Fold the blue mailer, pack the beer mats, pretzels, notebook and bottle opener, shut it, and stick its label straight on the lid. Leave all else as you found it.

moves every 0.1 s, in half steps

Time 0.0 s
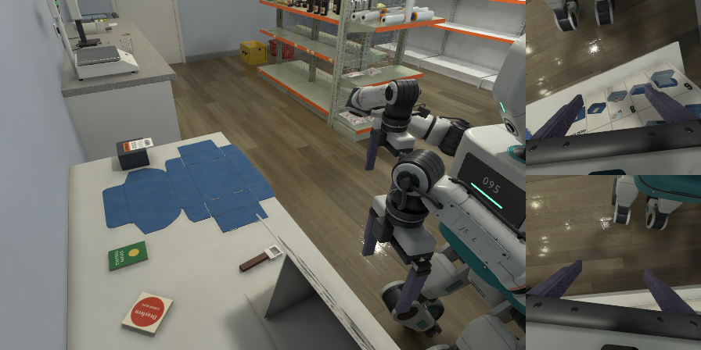C536 R582642433500600500520500402128e580609501 L560643352500600500520500402128e610609307

hold
R500496500 L500496500
R500486500e500486500 L500486500e500486500
R500474500e500472500 L500474500e500472500
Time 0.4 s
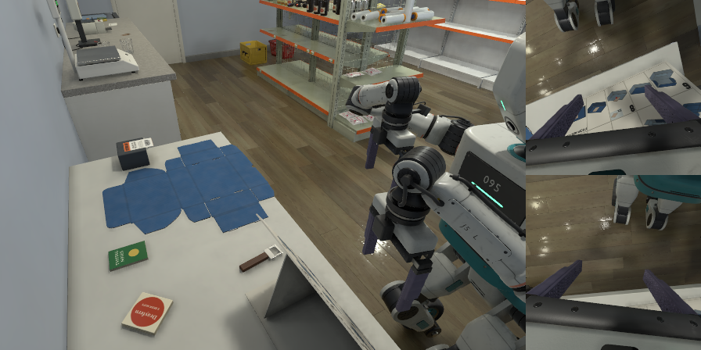C536 R582640433500600500520500402128e580608500 L560641352500600500520500402128e610607307

R500462500e500462500 L500462500e500462500
R500454500e500458498 L500454500e500458502
R500454500e500458498 L500454500e500458502
R500456500e500460498 L500456500e500460502
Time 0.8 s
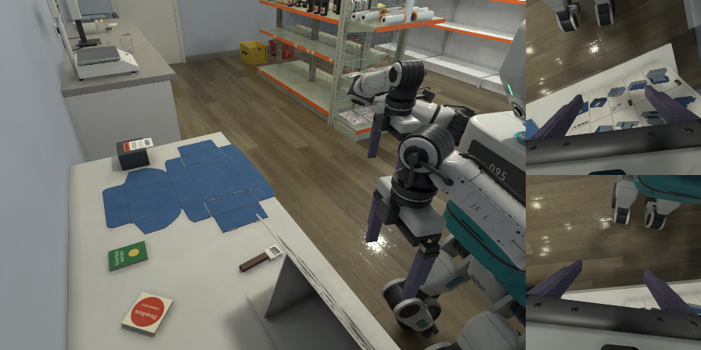C536 R582630433500600500520500402128e580598500 L560631352500600500520500402128e610598307

R500462500e500462500 L500462500e500462502
R500466500e500466500 L500466500e500466500
R500468500e500466500 L500466500e500466500
R500468500e500466500 L500466500e500466500
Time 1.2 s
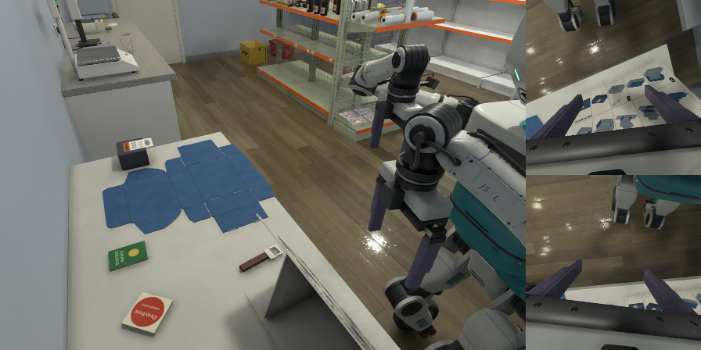C536 R582622433500600500520500402128e580590500 L560623352500600500520500402128e610590307

R500466500e500466500 L500468500e500466500
R500468500e500466500 L500468500e500468498
R500464500e500462500 L500464500e500464500
R500462500e500462500 L500464500e500462500
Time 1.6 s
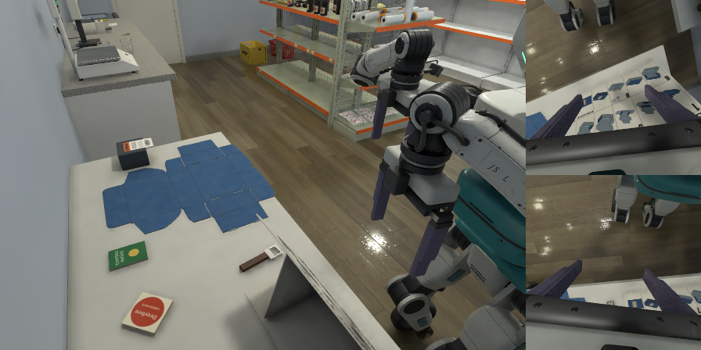C536 R582614433500600500520500402128e580582500 L560615352500600500520500402128e610582307

R500464500e500464500 L500464500e500462500
R500464500e500464500 L500464500e500464500
R500464500e500464500 L500464500e500464500
R500470500e500468502 L500470500e500468498
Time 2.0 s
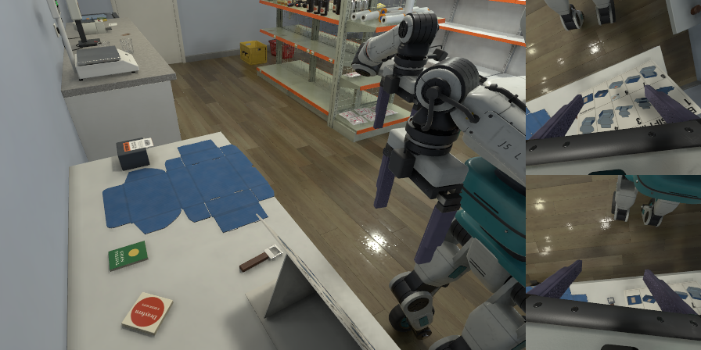C536 R582606433500600500520500402128e580574500 L560607352500600500520500402128e610574307

R500484500e498476502 L500482500e500476496
R500496500
hold
hold
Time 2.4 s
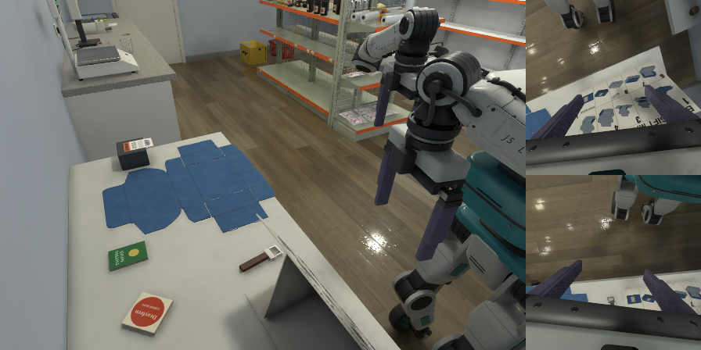C536 R582605433500600500520500402128e580571501 L560606352500600500520500402128e610571306

hold
hold
B500500499
B500500494
B500500486
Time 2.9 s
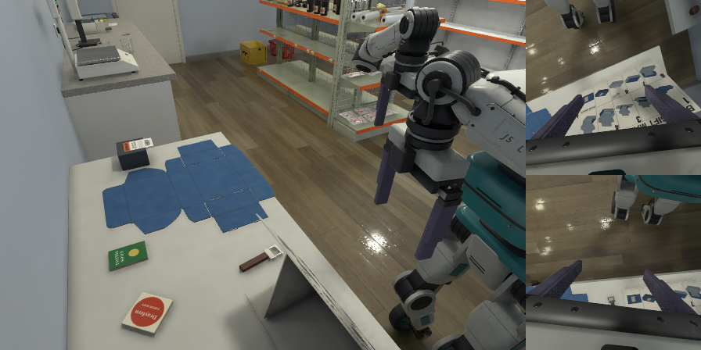C536 R582605434500600500520500402128e581571501 L560606353500600500519500402128e609571307

B500500477
L500500502 B500500469
B500500462
L498500502 B500500455
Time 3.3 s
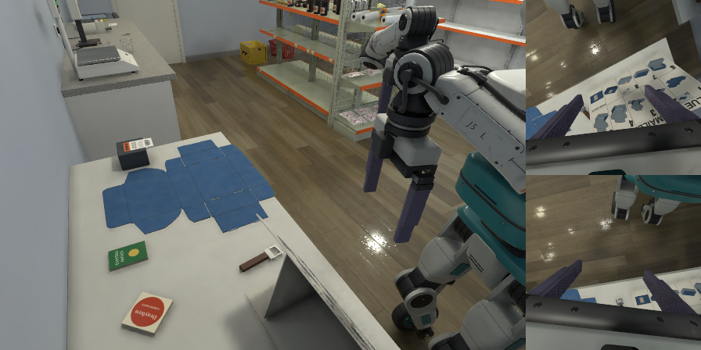C536 R585605442500600500511500401128e589571509 L555606364500600500510500401128e600571313

B500500448
R500500502 B500500442
B500500437
B500500432
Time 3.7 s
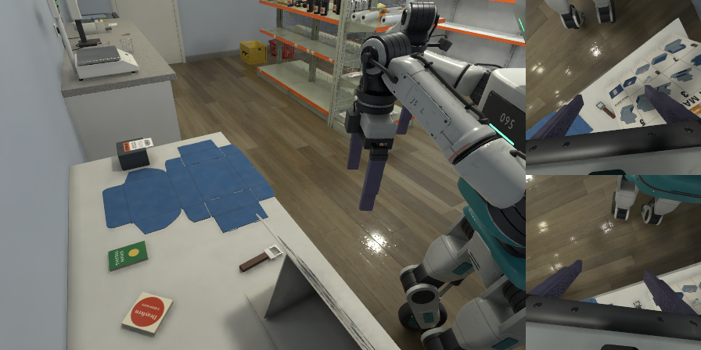C536 R592605457500600500493500400128e608571523 L548606385500600500493500400128e584571328

B500500428
L501500502 B500500425
B500500422
B500500420
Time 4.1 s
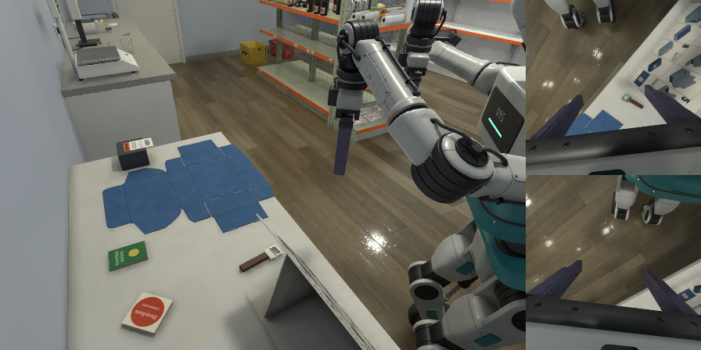C536 R605605475500600500470500405128e636571535 L546606415500600500470500405128e567571351

B500500420
B500500420
B500500421
B500500423
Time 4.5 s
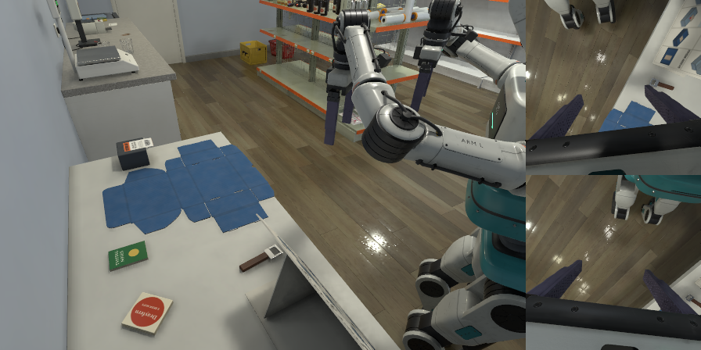C536 R623605490500600500447500415128e668571540 L551606447500600500447500415128e555571379

B500500425
B500500429
B500500433
B500500438
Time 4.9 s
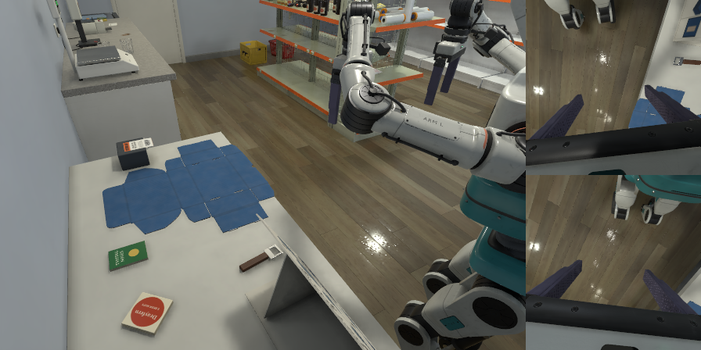C536 R642605499500600500430500429128e696571538 L562606473500600499429500429128e551571406

B500500444
B500500450
B500500457
B500500464
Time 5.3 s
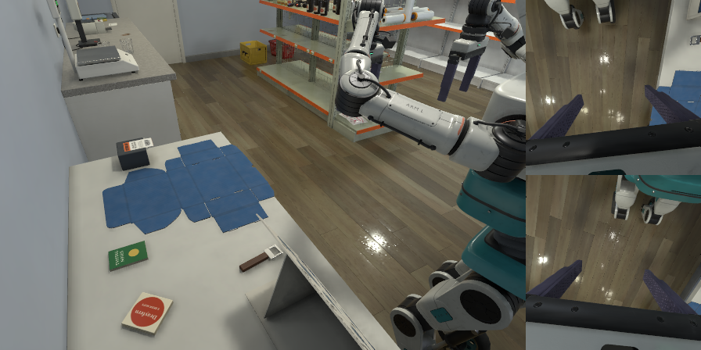C536 R656605503500600500419500441128e716571532 L573606490500600500419500441128e552571425

L499500497 B500500472
B500500479
B500500488
R498498499 L498500499 B501500495
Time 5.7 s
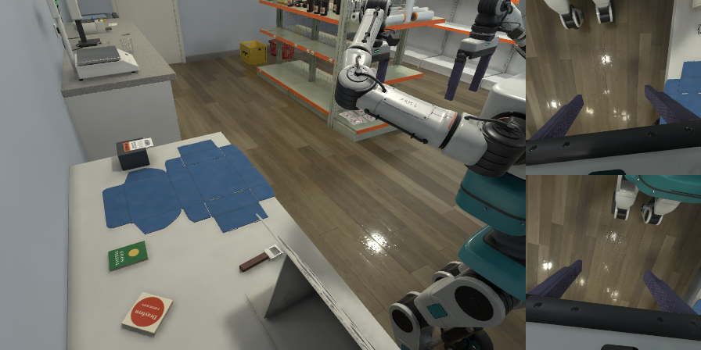C536 R662605504500600500415500447128e724571529 L578606496500600500415500447128e553571433

B505500500
B512500500
B521500500
B530500499
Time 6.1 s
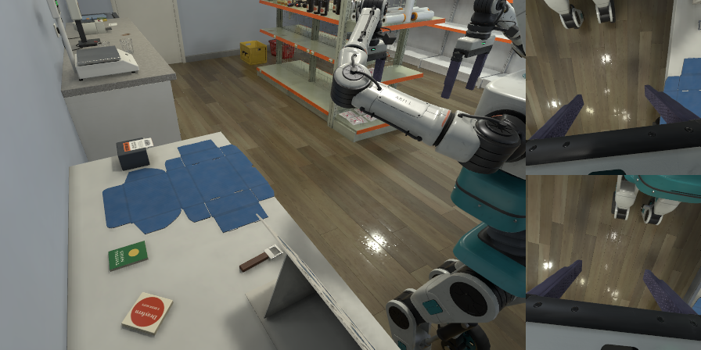C536 R659605508500600500415500447128e721571533 L576606500500600500415500447128e550571437

B537500499
B543500499
B550500500
B555500500
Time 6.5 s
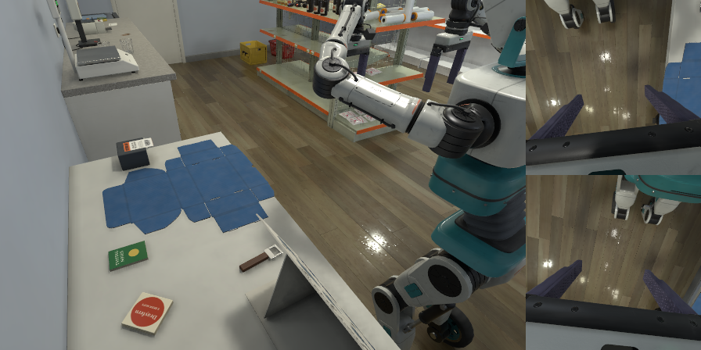C536 R650605524500600500415500447128e712571549 L566606516500600500415500447128e540571454

B560500499
B563500499
B566500499
B568500499
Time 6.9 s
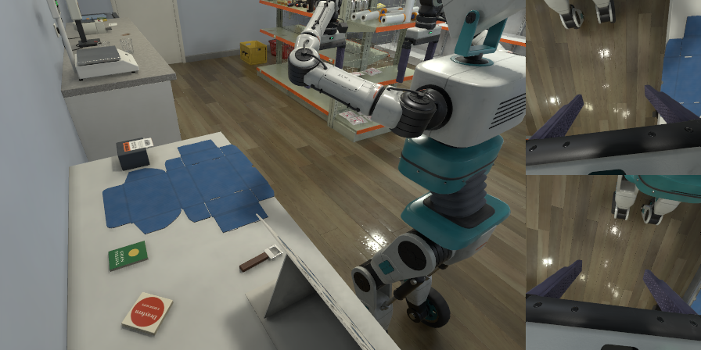C536 R635605548500600500415500447128e697571573 L551606540500600500415500447128e525571478

B568500499
B568500499
B566500499
B564500499
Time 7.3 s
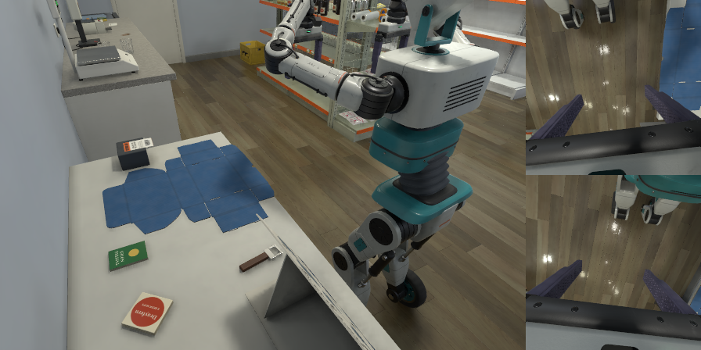C536 R619605574500600500415500447128e681571599 L535606567500600500415500448128e509571504

B561500499
B557500499
B551500499
R501500498 B545500499
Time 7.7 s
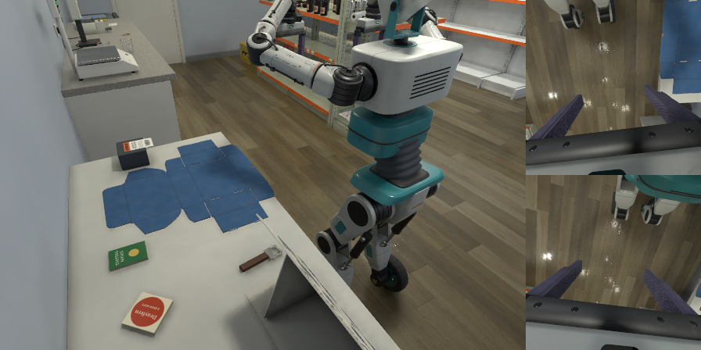C536 R605605596500600500415500448128e668571620 L522606589500600500415500448128e496571526

B538500500
B531500500
L501498498 B524500500
B516500500
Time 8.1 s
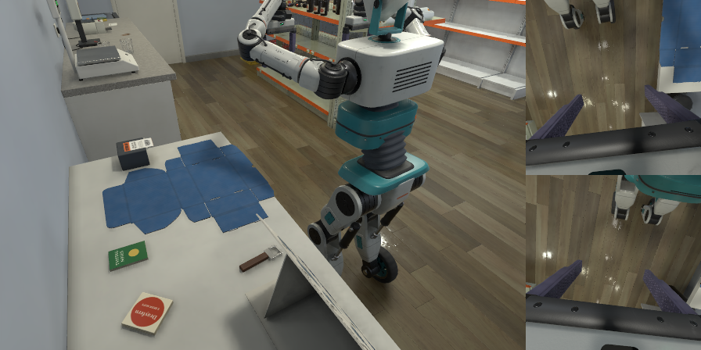C536 R598605608500600500415500448128e660571633 L514606601500600500415500448128e488571539

B507500500
B502500502
B501500507
B503500514
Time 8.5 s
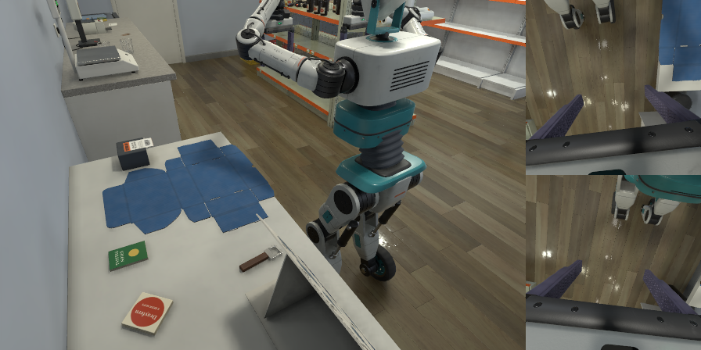C536 R596605609500600500415500447128e658571635 L512606602500600500415500447128e487571539

B506500522
B507500529
L498500499 B508500535
L499500497 B510500541
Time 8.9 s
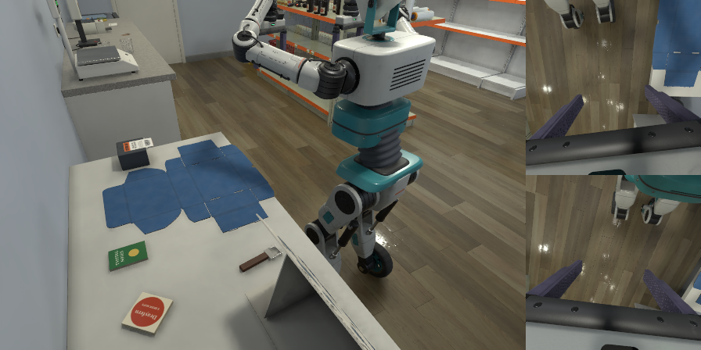C536 R587605611500600500420500440128e646571641 L504606596500600500420500440128e484571531

R498500499 B512500547
B513501552
B513501557
B514501562
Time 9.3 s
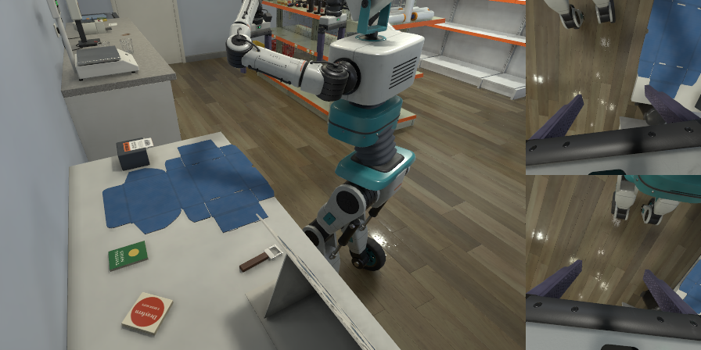C536 R568605611500600500431500428128e623571651 L489606583500600500431500428128e480571516

R500500500 B515501567
L498500499 B516501570
B517501574
B518501577
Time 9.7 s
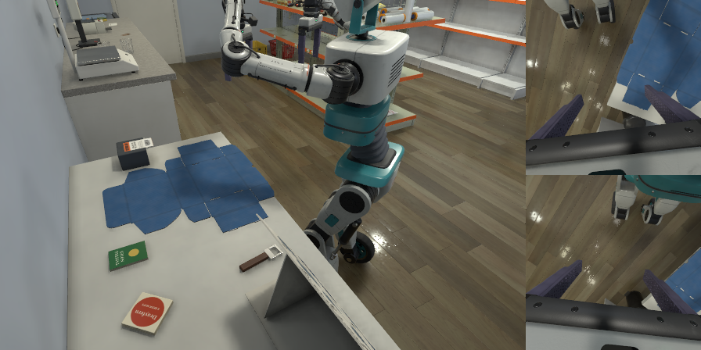C536 R545605606500600500448500414128e589571657 L473606561500600500448500415128e479571494

B519501579
R499500498 B519501580
B519502581
B519502582
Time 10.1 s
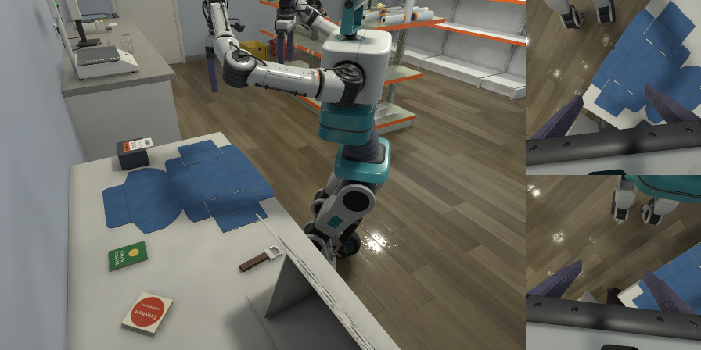C536 R519605594500600500471500404128e549571654 L461606533500600500471500404128e483571469

B519501582
B518501581
B518502580
B518502578
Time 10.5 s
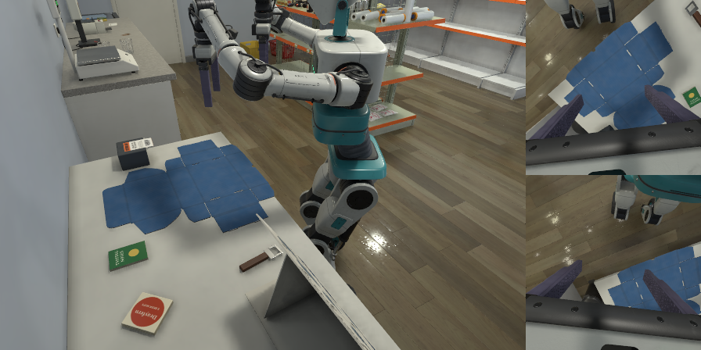C536 R497605576501600500496500400128e511571642 L456606503500600500496500400128e494571446

B518501575
B517501572
B516501569
B515501565
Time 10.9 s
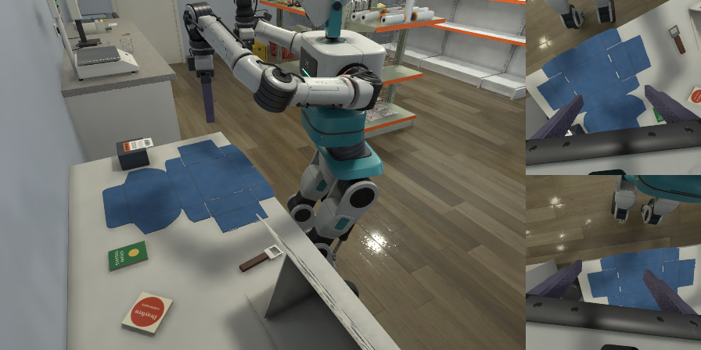C536 R482605556501600500519500402128e481571623 L459606475500600500518500402128e508571428

B514501561
R500500502 B513500556
L500500502 B512500550
B510500544
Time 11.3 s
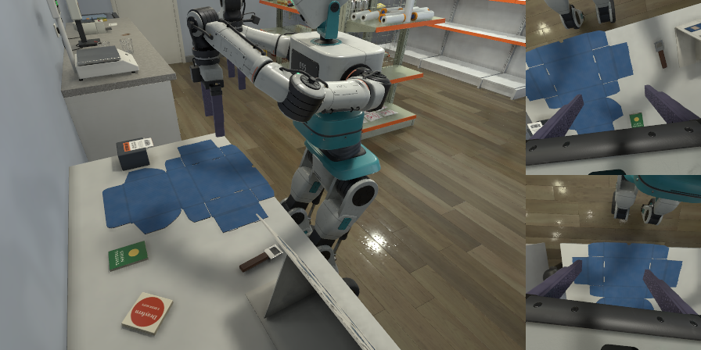C536 R473605538500600500536500407128e460571604 L465606454500600500535500406128e522571417

B509501539
B507501533
B506500526
B504500519
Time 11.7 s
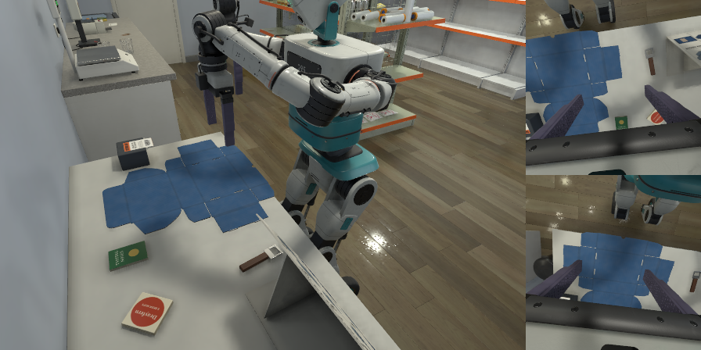C536 R470605527500600500545500411128e450571591 L470606443500600500545500411128e530571412

B503500512
R501500502 L499500502 B501500505
hold
hold
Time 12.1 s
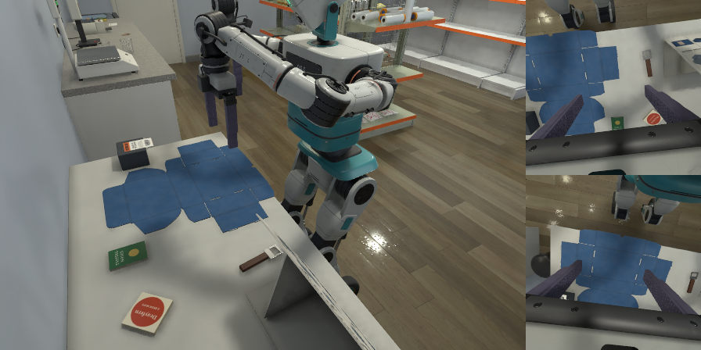C536 R470605525500600500547500412128e448571589 L471606441500600500547500412128e532571411

hold
hold
E505505
E521523
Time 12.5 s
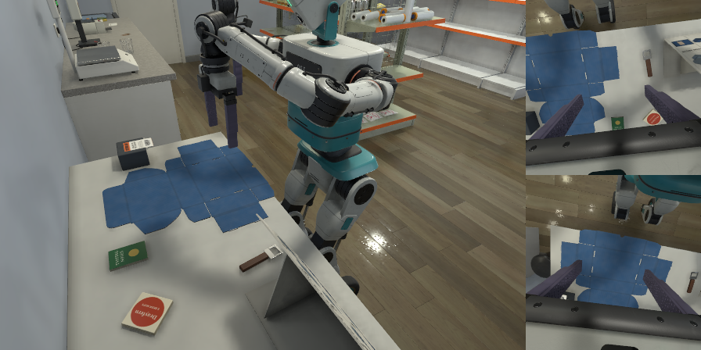C536 R470605525500600500547500412128e449571589 L471606441500600500547500412128e532571411

E541546
E551557
E542547
hold
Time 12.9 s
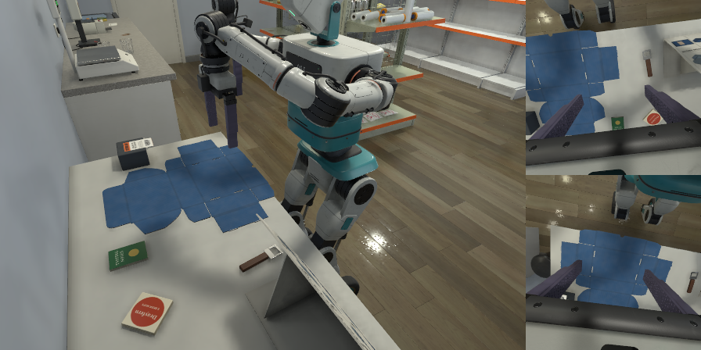C536 R470605525500600500547500412128e448571589 L471606441500600500547500412128e532571411

hold
hold
hold
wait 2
R500512504496500498460e504500518 L497508510500500500472
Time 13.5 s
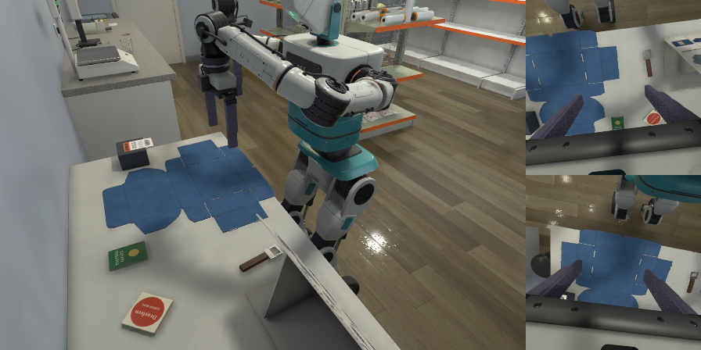C536 R470605525500600500547500412128e448571589 L471606441500600500547500412128e532571411

R498524508495500497460e504510534 L492516519e495496504
R491534516490500497460 L490526527e497490505
R488544518487500495460 L488532530e496490507
R489552521487502495460 L486536535500502500500e494488511
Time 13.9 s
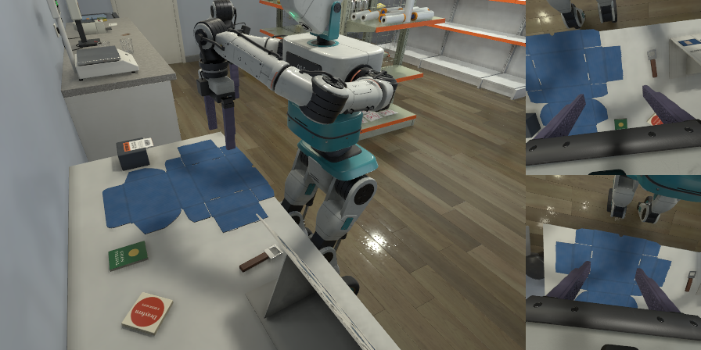C536 R468612528503600493547492412086e450577599 L469612446500600500547499412109e531570412

R491558520487502495460 L483538536e492484511
R493556521485500494460 L484540534e487496511
R493554521485500494460 L484542534e482510513
R491556520485502494474 L483544536502502501500e481518515
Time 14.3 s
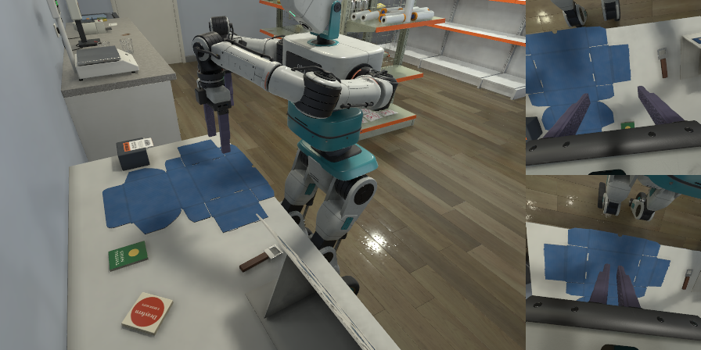C536 R466625533507598482546481413004e456586615 L466620454500600499546499411100e528569415

R493556517485502494500 L485544537
R494556515485500494500 L486542535
R494554515485500494500 L486542534
R495554513485502494500 L488544535
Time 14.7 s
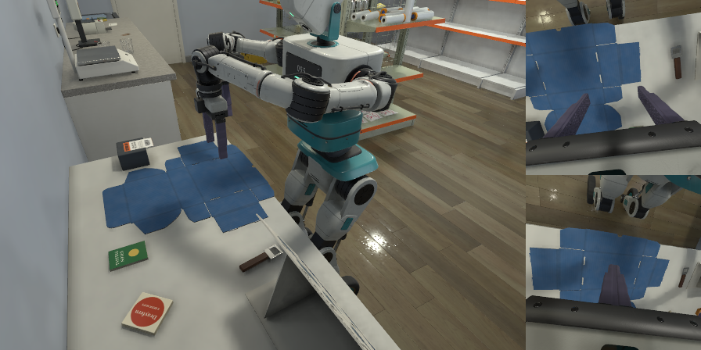C536 R465638536512595470544468416000e466591629 L462630462500600500545500411100e523573419

R494552511484502496500 L487544536
R497552510486500497500 L487544536500502500500
R502552508486500497500 L486546535
R509552509487500500500 L485546533
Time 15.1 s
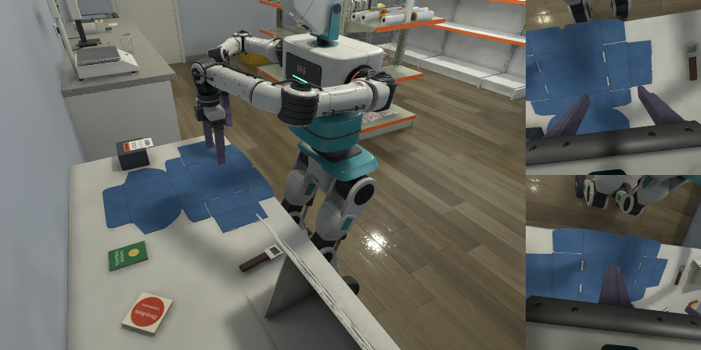C536 R465650538515590460542457420000e476591638 L459640470501600500545499411100e518578424

R516550513487500502500 L486546534
R525548516489500503500 L486546534
R533546520489498503500 L485546533500502500500
R535548523489498503500 L486544534
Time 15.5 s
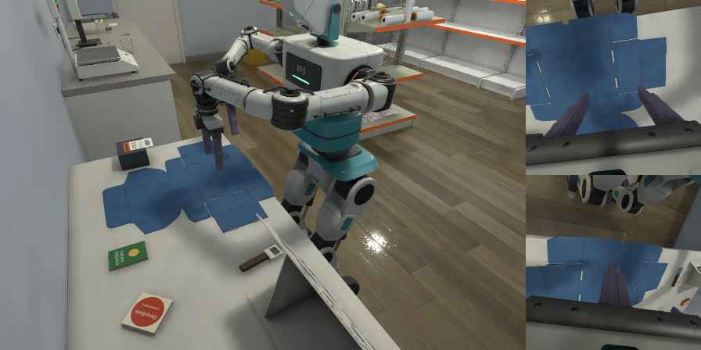C536 R470661542513587452544451425000e486588644 L456651477501600500544499410100e514584430

R535550523490500501500 L490544535
R533550518488500501500 L490544535
R530552516489498503500 L488546535
R527554512491498504500 L486546534
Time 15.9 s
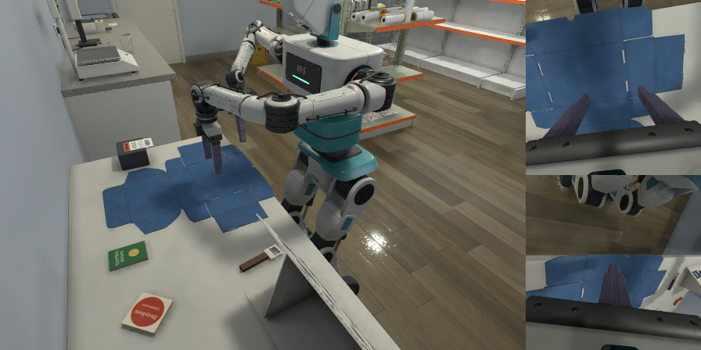C536 R477672546512582444546446430000e492583647 L454661485501600500544499410100e510590436

R523552508492500502500 L489546533
R520554506495500504500 L490546531
R517554507497500505500 L489546528
R512552502497500505500 L488544526
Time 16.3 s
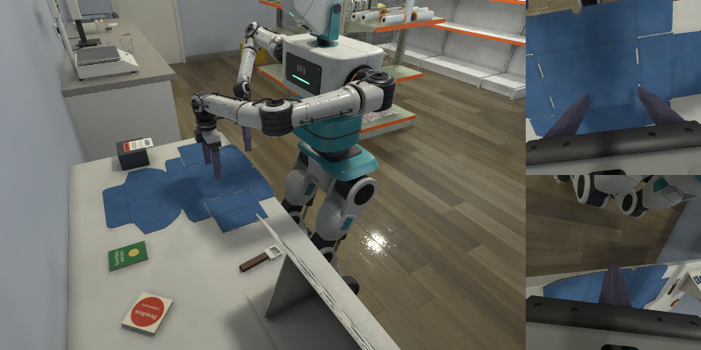C536 R482684547510580440548444432000e490585646 L452671492501600500544499410100e507596443

R510550499499500506500 L488540526
R510542499500500504500 L492532523
R507530499499500502500 L496522516
R504514497 L498510508
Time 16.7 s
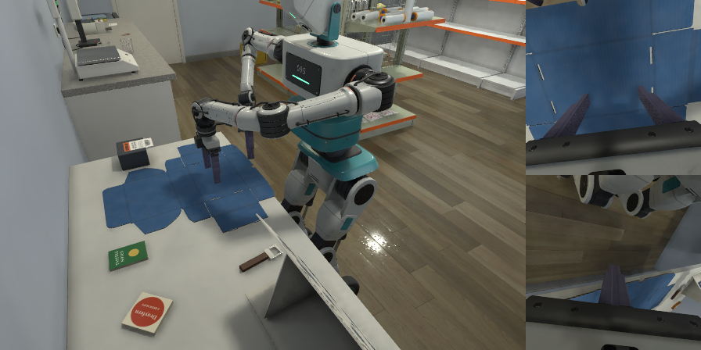C536 R484694547507579439550444433000e486591644 L450679497501600500544499410100e506600449

R500504500
R500500500
L500500500
hold
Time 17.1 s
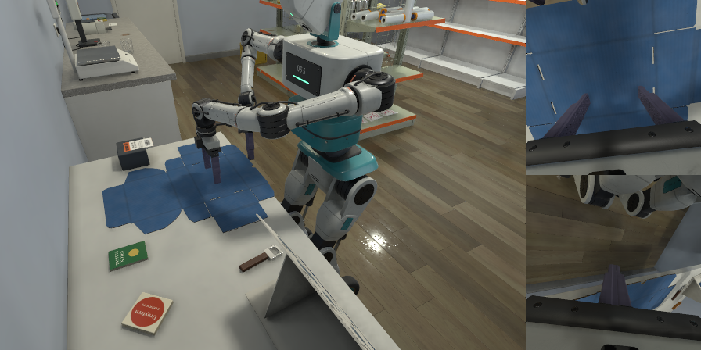C536 R484694547507579439550444433000e486591644 L450679497501600500544499410100e506600449

L500502500
R498502499 L500506500
R496506500 L500510500
R493510496 L500518500
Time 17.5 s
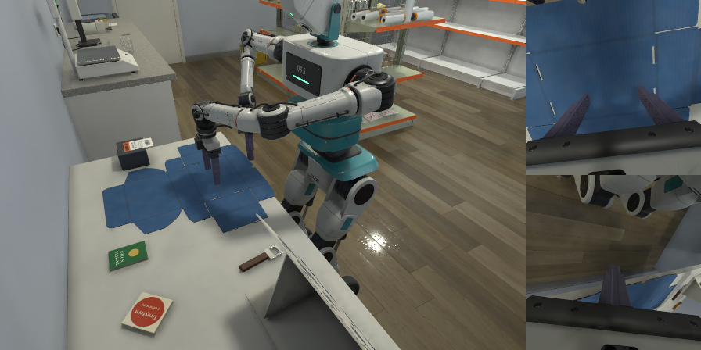C536 R484695547507579439549444433000e485592644 L450681497501600500544500410100e506601450

R491512495 L500522500
R489514494 L500524500e501504503
R490512493 L500522500
R491508495 L500516500
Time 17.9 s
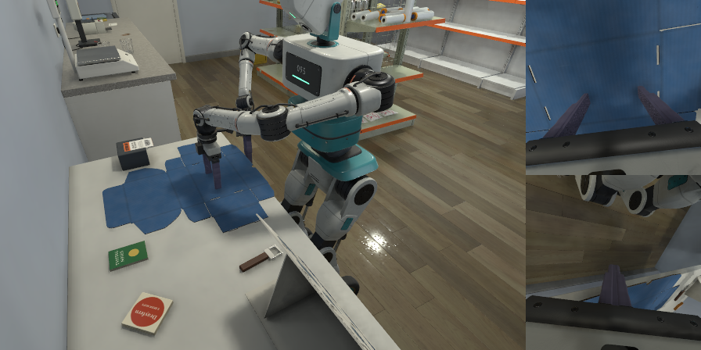C536 R482698545507579439549444433000e483595642 L450686497501600500544500410100e506603451

R494506499 L501514498
hold
hold
hold
L500500500
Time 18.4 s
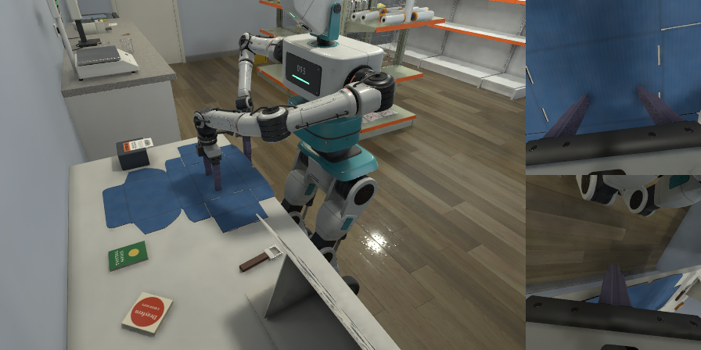C536 R481698545507579439550444433000e483595642 L450687497501600500544500410100e506604451

L500506500
L500512500
L500514500
L500518500500500500500
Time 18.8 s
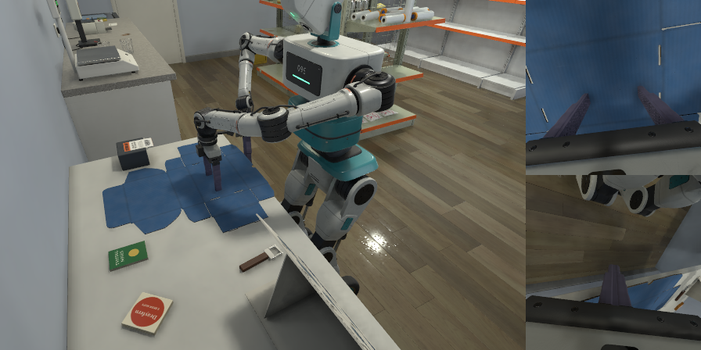C536 R481698545507579439550444433000e483595642 L450687497500600500544500410100e506604451

R498502499
hold
L500516500
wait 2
R497496501
R496492500
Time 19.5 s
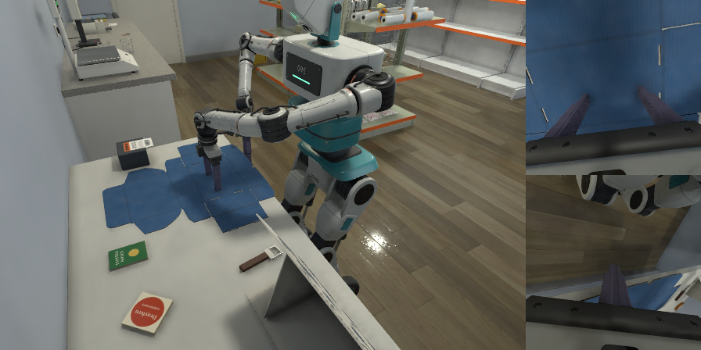C536 R481698545507579439550445433000e483595642 L450687497500600500544500410100e506604451

R496490500
R496486498
R496484498
R498482499
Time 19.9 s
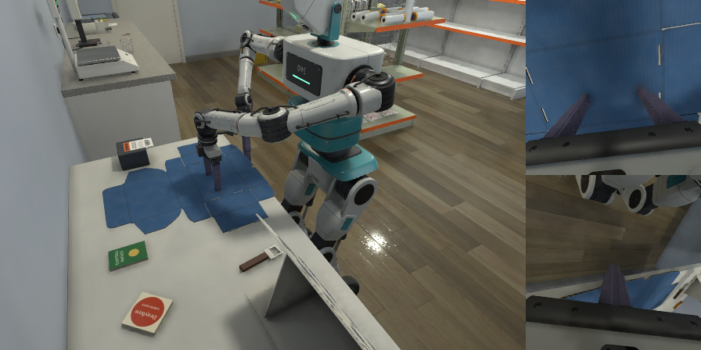C536 R480694545507579440550445433000e484593643 L450687497500600500544500410100e506604451

R498482499
R499482497
R498482499
R496480498
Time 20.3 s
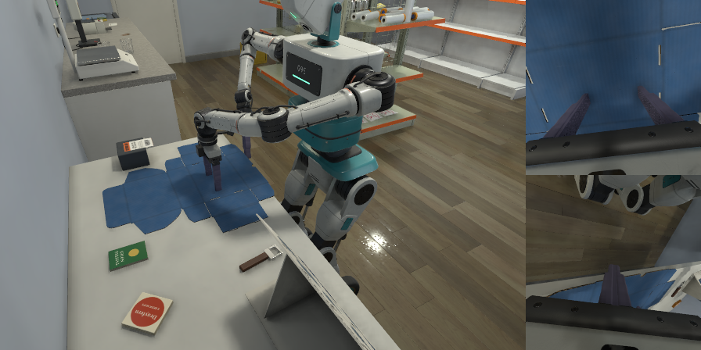C536 R481690545507579440549445433000e485591644 L450687497500600500544500410100e506604451

R493482496499500502500
R493482496
R491480495
R491480495
